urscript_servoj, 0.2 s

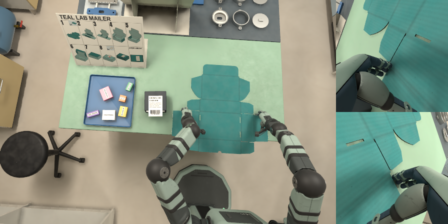R joints 131 -11 -8 94 -7 -10 -2, 574 -195 881, -18 -17 -97, 97 13 -20, 81, tips 13 -10 103, 18 90 104, 3 90 105, -11 90 102. L joints 117 32 49 92 53 3 -40, 566 231 883, -18 15 -97, -98 9 20, 81, tips 13 10 103, 18 -89 104, 3 -91 105, -11 -90 102. Torso joints 689. Base. Camera 404 333 1964, 18 0 -98, 6 -100 1
servoj([2.2794, -0.1932, -0.1407, 1.6433, -0.1272, -0.1824, -0.0322]) # right
rq_move(0) # right
set_thumb([0.013, -0.010, 0.103]) # right
set_index([0.018, 0.090, 0.104]) # right
set_middle([0.003, 0.090, 0.105]) # right
set_ring([-0.011, 0.090, 0.102]) # right
servoj([2.0462, 0.5630, 0.8557, 1.6129, 0.9246, 0.0513, -0.6950]) # left
rq_move(0) # left
set_thumb([0.013, 0.010, 0.103]) # left
set_index([0.018, -0.089, 0.104]) # left
set_middle([0.003, -0.091, 0.105]) # left
set_ring([-0.011, -0.090, 0.102]) # left
set_torso([0.689])
set_base([0.000, 0.000, 0.0000])

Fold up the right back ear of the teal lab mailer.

servoj([2.3254, -0.1838, -0.1454, 1.7534, -0.1260, -0.1218, -0.0443]) # right
set_index([0.018, 0.089, 0.104]) # right
set_middle([0.003, 0.089, 0.105]) # right
servoj([2.0646, 0.5737, 0.8633, 1.7075, 0.9421, 0.0890, -0.6374]) # left
set_middle([0.003, -0.089, 0.105]) # left
